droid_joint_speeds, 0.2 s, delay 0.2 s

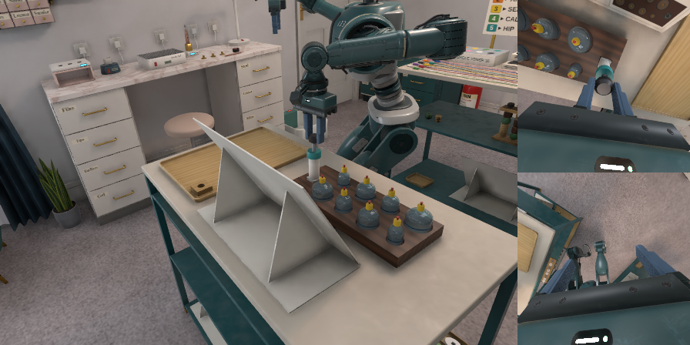R joints 113 52 -77 105 -67 114 -120, 389 -235 337, 0 0 -100, 0 -100 0, 110. L joints 70 123 -71 117 -80 87 -136, 207 541 166, 0 0 -100, 74 -67 0, 31. Torso joints 335. Base. Camera 185 1397 558, 18 -85 -50, -98 -16 -9

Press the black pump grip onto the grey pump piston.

[0.00, -0.01, 0.00, -0.01, 0.00, 0.00, 0.00, 0.00, -0.01, -0.02, -0.05, -0.02, -0.02, -0.05, -0.01, 0.82, -0.001, 0.000, 0.000, 0.00]
